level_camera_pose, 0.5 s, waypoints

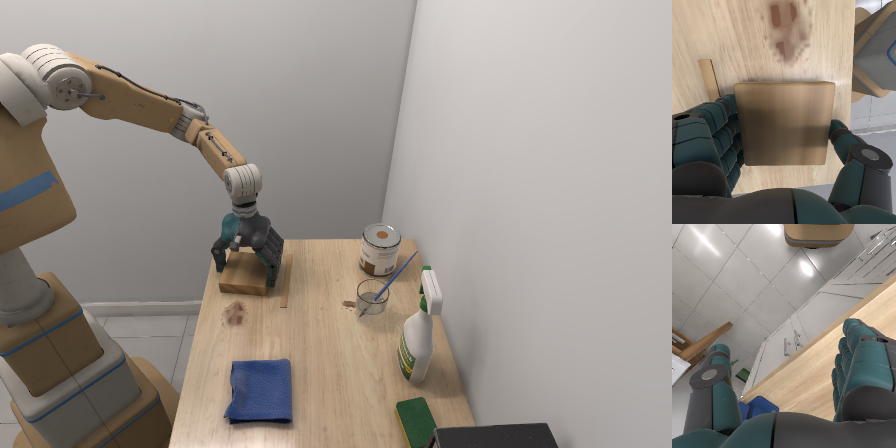R -388 649 45, 0 100 0, 65 0 76, 156, tips 0 -96 181, 43 93 184, 14 93 184, -14 93 184, -43 93 184. L -194 811 793, -1 100 -10, -100 0 6, 119, tips 0 75 181, 43 -70 184, 14 -70 184, -14 -70 184, -43 -70 184. Camera 1757, 4 63 77, 100 -6 0
R403662261500600500565500576156t500500500i500500500m500500500r500500500l500500500 L451703448499600490400500506119t500500500i500500500m500500500r500500500l500500500

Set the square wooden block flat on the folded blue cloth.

L457692439503599489400503501104t500477502i500511501m500511501r500511501l500511501
